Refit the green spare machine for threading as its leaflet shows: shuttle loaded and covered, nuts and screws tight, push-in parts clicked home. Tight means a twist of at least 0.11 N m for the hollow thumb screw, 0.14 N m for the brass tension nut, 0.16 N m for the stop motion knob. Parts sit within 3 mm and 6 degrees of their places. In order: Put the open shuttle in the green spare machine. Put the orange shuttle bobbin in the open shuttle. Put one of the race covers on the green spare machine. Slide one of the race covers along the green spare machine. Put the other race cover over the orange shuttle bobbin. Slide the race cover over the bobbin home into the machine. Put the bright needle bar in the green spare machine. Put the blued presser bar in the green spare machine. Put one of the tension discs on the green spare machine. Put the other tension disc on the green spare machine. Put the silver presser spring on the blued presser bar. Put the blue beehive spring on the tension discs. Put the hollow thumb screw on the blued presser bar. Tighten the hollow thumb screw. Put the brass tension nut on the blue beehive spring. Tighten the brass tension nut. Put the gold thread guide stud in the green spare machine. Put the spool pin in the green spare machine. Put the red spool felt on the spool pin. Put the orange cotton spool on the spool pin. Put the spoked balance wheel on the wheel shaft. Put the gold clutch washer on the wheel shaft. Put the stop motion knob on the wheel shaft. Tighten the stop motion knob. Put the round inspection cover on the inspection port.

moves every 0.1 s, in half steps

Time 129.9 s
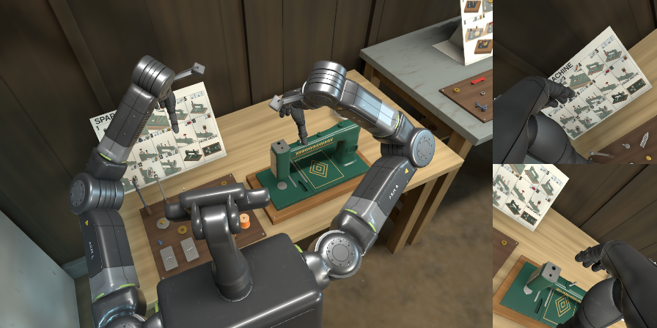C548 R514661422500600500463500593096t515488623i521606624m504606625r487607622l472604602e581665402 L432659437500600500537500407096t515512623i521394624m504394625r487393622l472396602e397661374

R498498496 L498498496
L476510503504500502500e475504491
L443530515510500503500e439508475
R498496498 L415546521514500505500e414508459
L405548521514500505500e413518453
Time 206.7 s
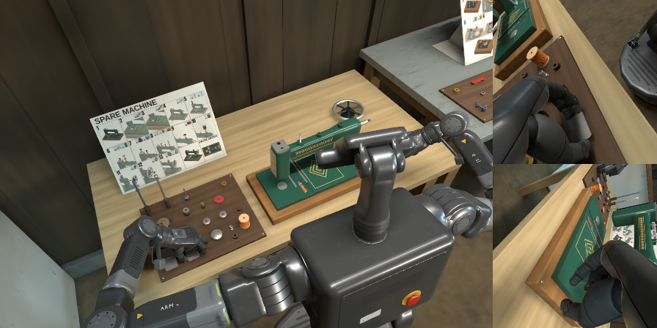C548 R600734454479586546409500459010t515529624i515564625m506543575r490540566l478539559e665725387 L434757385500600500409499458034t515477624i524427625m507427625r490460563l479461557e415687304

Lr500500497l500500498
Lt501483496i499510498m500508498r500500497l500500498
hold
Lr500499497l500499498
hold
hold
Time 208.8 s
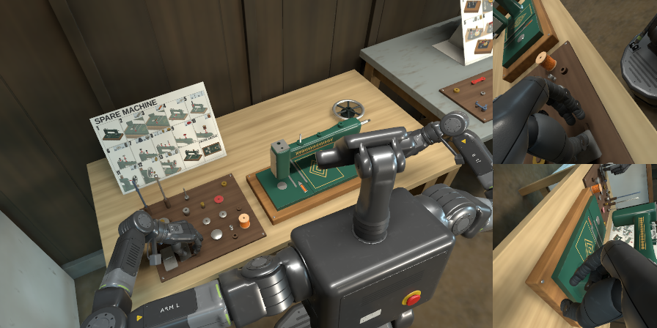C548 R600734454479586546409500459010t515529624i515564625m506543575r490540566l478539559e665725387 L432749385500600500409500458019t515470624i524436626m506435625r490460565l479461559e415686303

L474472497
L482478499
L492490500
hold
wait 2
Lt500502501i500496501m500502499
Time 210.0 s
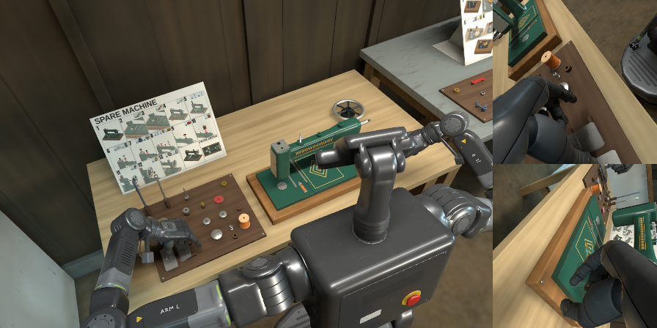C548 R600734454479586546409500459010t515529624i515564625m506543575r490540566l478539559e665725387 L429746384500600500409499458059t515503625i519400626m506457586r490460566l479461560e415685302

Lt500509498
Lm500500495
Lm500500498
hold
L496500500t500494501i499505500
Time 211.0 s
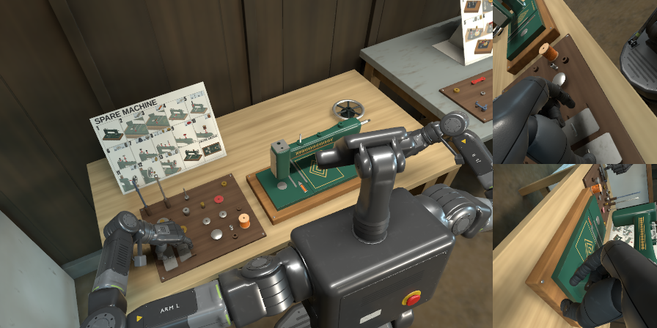C548 R600734454479586546409500459010t515529624i515564625m506543575r490540566l478539559e665725387 L423749383500600500409500458044t515493621i515410626m506456574r490460566l479461560e415686303

L468512496i500509485
L470512498i501510483
L474510497t500498498i500502498
Lt501494498i500501504m500500498r500500499l500500499
Lt501499499i501501497m500501500r500500501l500501500
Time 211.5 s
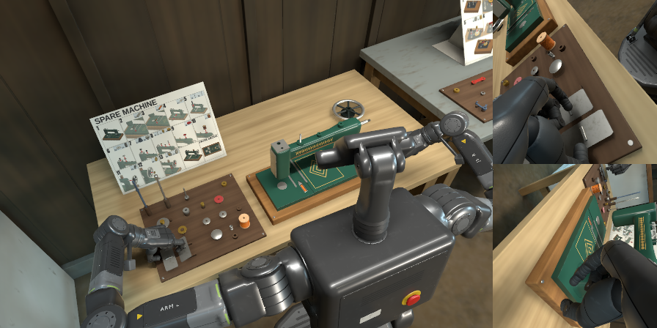C548 R600734454479586546409500459010t515529624i515564625m506543575r490540566l478539559e665725387 L416752383500600500409500458030t516483608i515420615m506456574r490460566l479461559e414687304

L500498500t500499500i501504495m500500499r500500499l500500499
Lt500503500i500497499m500500501r500500501l500500501
Lt500501500i500498499
Lt500501499i500500497
hold
hold
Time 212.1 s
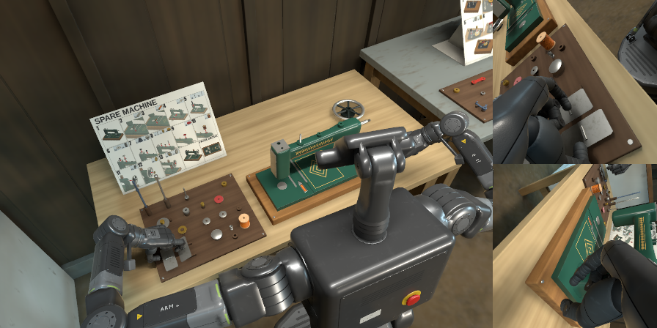C548 R600734454479586546409500459010t515529624i515564625m506543575r490540566l478539559e665725387 L416752382500600500409499458029t516483607i516422608m506456574r490460566l479461560e414687304

hold
L500504500
L500508500502500498500
L498510502
L498510502
L498512502500498498500
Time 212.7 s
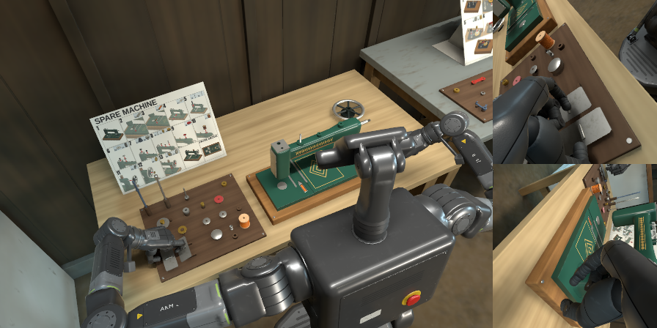C548 R600734454479586546409500459010t515529624i515564625m506543575r490540566l478539559e665725387 L416754383501600500409501458029t516483607i516422608m506456574r490460566l479461560e414687305

L498512502502498496500
L498510502
L500510500
L500510500500500498500
L500510500
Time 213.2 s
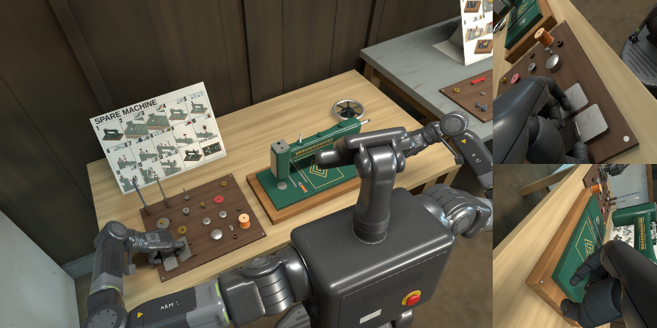C548 R600734454479586546409500459010t515529624i515564625m506543575r490540566l478539559e665725387 L415757383503600501410503457029t516483607i516422608m506456574r490460566l479461560e414689305

L500508502
L500508502
L500508502
L500508500
hold
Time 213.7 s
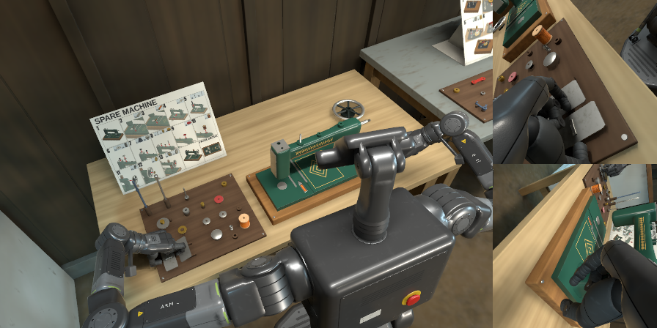C548 R600734454479586546409500459010t515529624i515564625m506543575r490540566l478539559e665725387 L415760383503600501410504457029t516483607i516422608m506456574r490460566l479461560e414690306

hold
hold
Lt501495500i501506500
Li501510500
L500500502i501505500
Lt500497500i500505500
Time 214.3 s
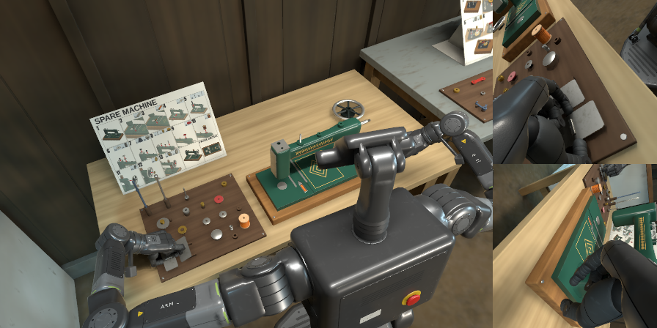C548 R600734454479586546409500459010t515529624i515564625m506543575r490540566l478539559e665725387 L415760383503600501410504457021t517479607i517429608m506456574r490460566l479461560e414690306

Lt499501499i500501499l500500499
Lt499499499i500504499m500500497r500500497l500500497
L500500500t500498499l501500497
Lm500500497r500500497
Lm500500497r500500497l501499497
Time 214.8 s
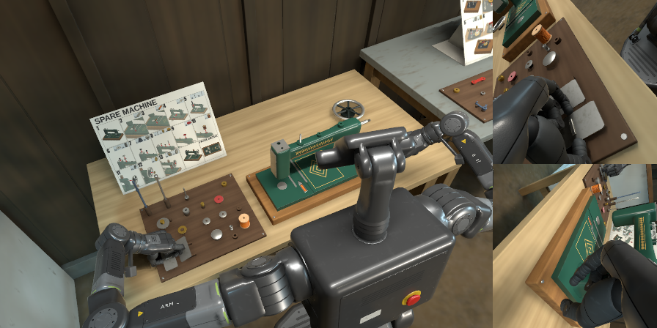C548 R600734454479586546409500459010t515529624i515564625m506543575r490540566l478539559e665725387 L415760383503600501410504457021t517479606i517430608m506456571r490460563l479461557e414690306

Li501504499m500500497
Lm500500497r500500497
Lm500500497r500500497l500500498
hold
Lm500500497r500499498l500499498
hold
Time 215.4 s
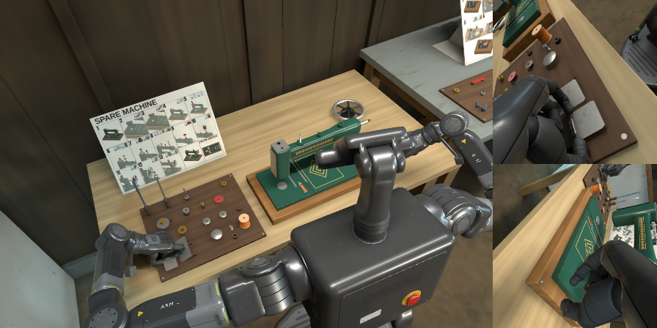C548 R600734454479586546409500459010t515529624i515564625m506543575r490540566l478539559e665725387 L415760383503600501410504457021t517479606i517429608m506456565r490459559l479459553e414690306

L502500500
L502498500m500499499r500499499
L500496500
L500492500
hold
hold
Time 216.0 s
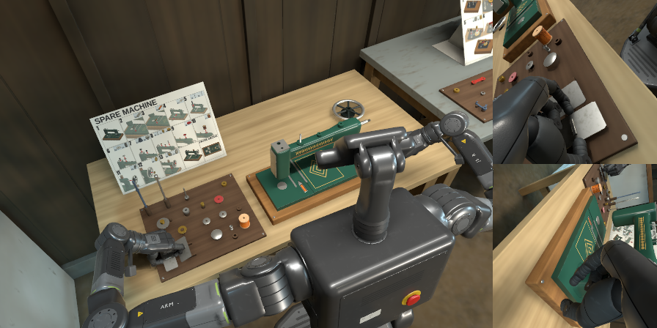C548 R600734454479586546409500459010t515529624i515564625m506543575r490540566l478539559e665725387 L415759383503600501410504457021t517479606i517430608m506455564r490458558l479459552e414689306

hold
hold
hold
hold
L500492500
L500486500
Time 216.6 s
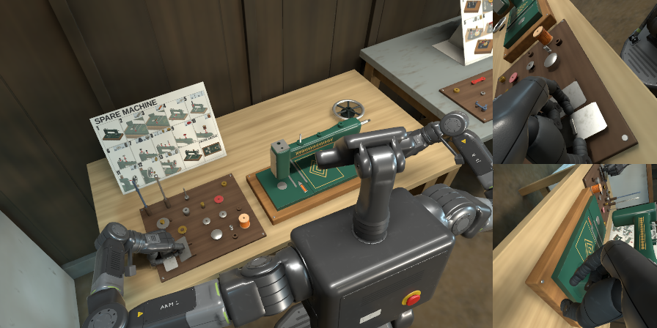C548 R600734454479586546409500459010t515529624i515564625m506543575r490540566l478539559e665725387 L415758383503600501410504457021t517479606i517430608m506455564r490458558l479459552e414689306

L498482500t500496499i500506498r500499499
L498484500
L500488500
hold
hold
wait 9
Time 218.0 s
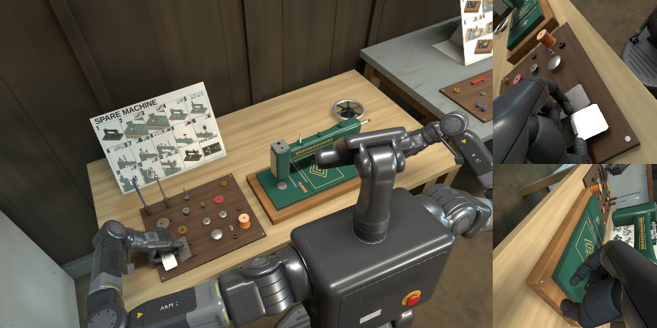C548 R600734454479586546409500459010t515529624i515564625m506543575r490540566l478539559e665725387 L415755383503600501410504457021t517479607i517430608m506455564r490458557l479459552e414688305

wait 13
L500490502
L502482502
L504478502500500502500
L506478502
L506478504
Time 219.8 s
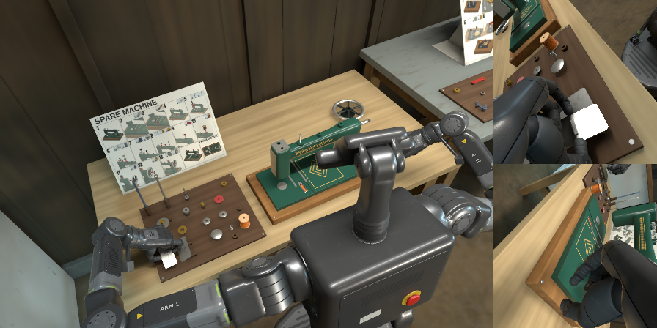C548 R600734454479586546409500459010t515529624i515564625m506543575r490540566l478539559e665725387 L416752383503600501410503457021t517479607i517430608m506455564r490458557l479459552e414687305

L506476504
L519472509
L533466512
L541462516
L541464516
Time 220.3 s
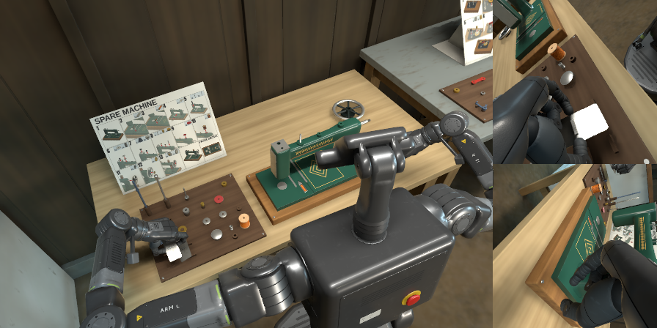C548 R600734454479586546409500459010t515529624i515564625m506543575r490540566l478539559e665725387 L420746385502600501410503458021t517479607i517430608m506455564r490458557l479459552e414686304

L545476520
L553490523
L557496525
L560496527
L562496527
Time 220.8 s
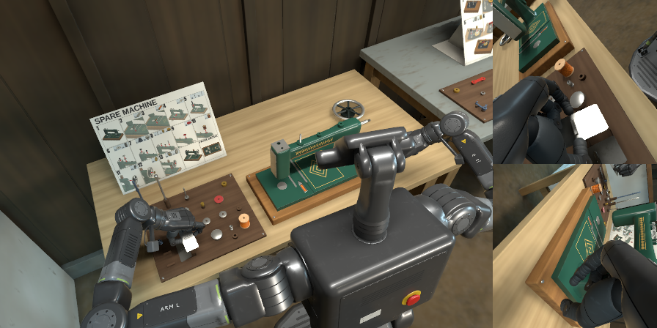C548 R600734454479586546409500459010t515529624i515564625m506543575r490540566l478539559e665725387 L433741391502600501410503458021t517479607i517430608m506455564r490458557l479459552e414688307

L561496525
L561496523
L559494523
L557494523e496510530
L555496525
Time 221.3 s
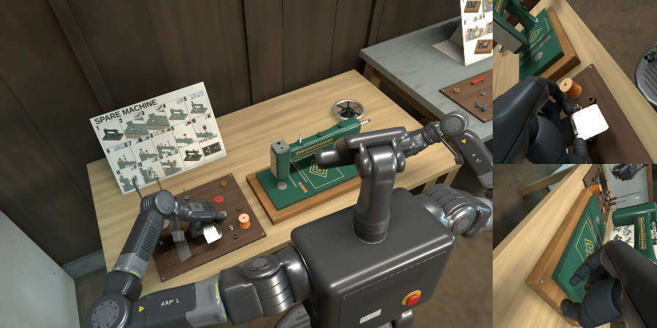C548 R600734454479586546409500459010t515529624i515564625m506543575r490540566l478539559e665725387 L451741397502600501410503457021t517479607i517430608m506455564r490458557l479459552e413692314

L562498529502500500500
L572500530504500502500
L576498532506500502500
L576496532506500502500
L576498534506500502500
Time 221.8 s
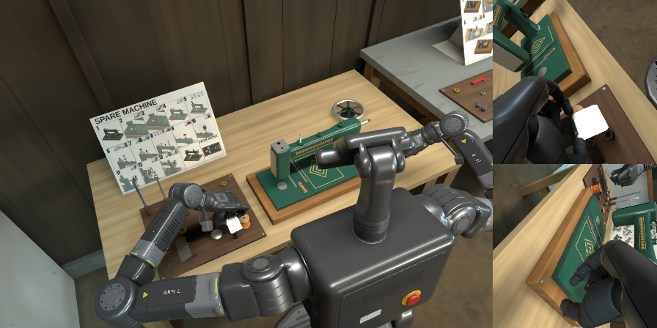C548 R600734455479586546409500459010t515529624i515564625m506543575r490540566l478539559e665725387 L467740405501600504410503458021t517479607i517430608m506455564r490458557l479459552e412698326

L576498532506502502500
L576498532506502502500
L574498532506500502500
L574498530506500504500e518516573
L574496530506500504500
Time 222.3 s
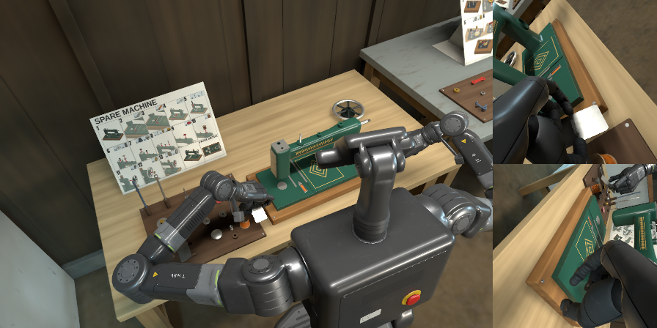C548 R600734455479586546409500459010t515529624i515564625m506543575r490540566l478539559e665725387 L488740414499600509409502458021t517479607i517430608m506455564r490458557l479459552e416705344

L572498530506500502500
L570502528
L566502528504500500500
L564500527504500502500
L566500526504500502500
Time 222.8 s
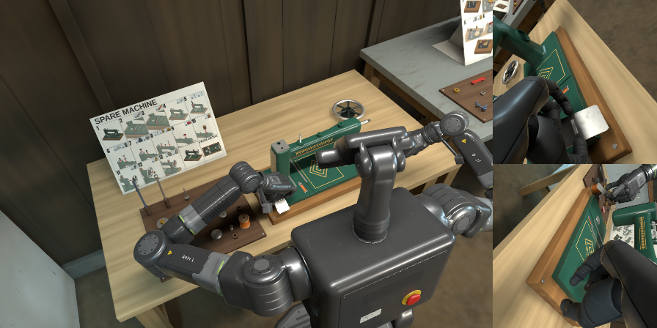C548 R601734455479586546409499459010t515529624i515564625m506543575r490540566l478539559e665725387 L506741422497599512409502459021t517479607i517430608m506455564r490458557l479459552e424709362

L566500526504500502500
L564502527504500500500
L562502527504500500500
L547504521
L535506518
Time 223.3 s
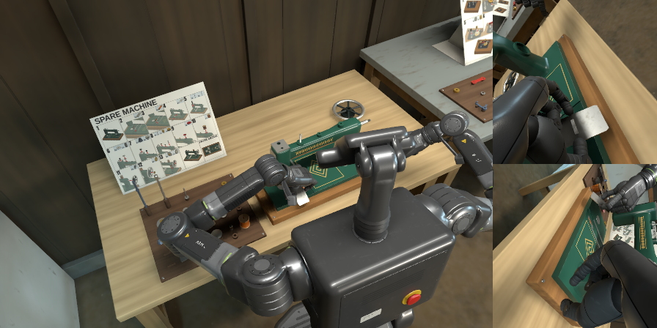C548 R601734455479586546409499459010t515529624i515564625m506543575r490540566l478539559e665725387 L522742430496599514409503459021t517479607i517430608m506455564r490458557l479459552e435713377

L527506517502500500500
L527508515
L527508515
L525506513
L514504507t499496498
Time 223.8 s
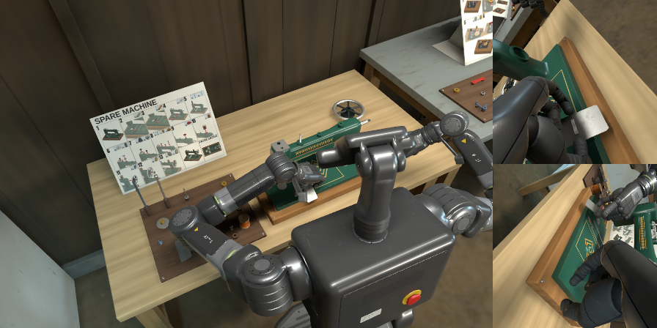C548 R601734455479586546409499459010t515529624i515564625m506543575r490540566l478539559e665725387 L529744434496599515409503459021t517479607i517430608m506455564r490458557l479459552e441714382

L504500502
hold
hold
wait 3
L498498496
hold
